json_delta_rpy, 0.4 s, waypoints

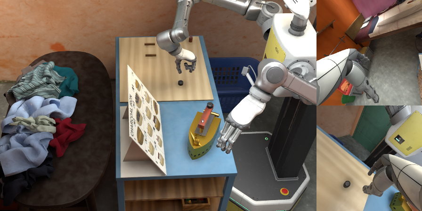R 499 -105 134, 0 0 -100, -100 -8 0, 22, tips 14 24 134, 16 78 136, 7 47 80, -11 43 71. L 460 603 467, 0 0 -100, -77 -64 0, 104, tips 9 10 133, 25 -112 135, 7 -113 135, -11 -113 131. Base. Camera 797 1433 1446, -8 -70 -71, -100 8 3

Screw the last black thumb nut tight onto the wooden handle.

{"right": {"position": {"x": 10.8, "y": -41.9, "z": -71.0}, "rotation": {"roll": -0.4, "pitch": -0.4, "yaw": 0.7}, "thumb": {"thumb_x": -0.4, "thumb_y": 0.2, "thumb_z": 0.0}, "index": {"index_x": -0.1, "index_y": -0.4, "index_z": 0.0}, "middle": {"middle_x": -0.1, "middle_y": 0.1, "middle_z": 0.2}, "ring": {"ring_x": -0.1, "ring_y": 0.8, "ring_z": -0.5}}, "left": {"position": {"x": -0.1, "y": 0.0, "z": -0.1}, "rotation": {"roll": 0.1, "pitch": 0.0, "yaw": 0.0}}, "base": {"forward": 0.1, "left": 0.0, "turn_left": 0.0}}
